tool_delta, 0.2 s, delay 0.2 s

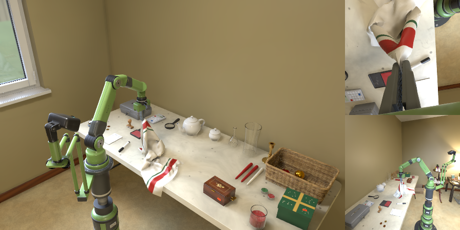R -194 891 1665, 0 100 0, -66 0 -75, 3. Camera 1153, 0 45 89, 100 0 0

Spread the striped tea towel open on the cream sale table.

R477536595500498481497
